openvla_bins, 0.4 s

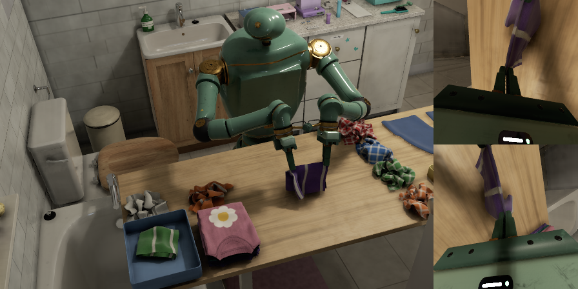R 279 81 1657, 26 95 20, 7 19 -98, 2. L 406 65 1664, -2 98 18, -8 -18 98, 5. Base. Camera 1243, -7 -78 -62

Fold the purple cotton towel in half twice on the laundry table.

127 129 153 114 130 127 9 126 129 154 116 129 127 12 128 128 128
